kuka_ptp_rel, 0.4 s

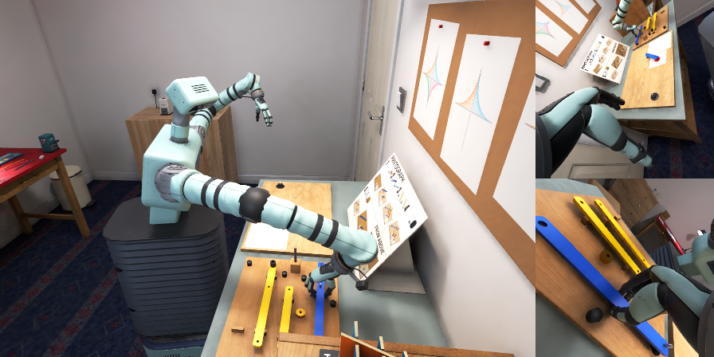R joints 99 64 -125 40 -88 130 -49, 515 -488 28, 2 6 -100, -97 24 0, 18, tips 13 25 104, 18 55 106, 3 56 105. L joints 16 96 30 105 158 -105 2, 421 368 273, 0 0 -100, -50 87 0, 81, tips 13 10 103, 18 -89 104, 3 -90 105. Torso joints 145. Base. Camera 348 -1105 734, 5 88 -46, 100 -8 -5

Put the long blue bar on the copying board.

R: PTP_REL {A1 2.19, A2 1.25, A3 -0.73, A4 1.82, A5 -0.91, A6 1.15, A7 -0.05}
R: GRIP(3.2)
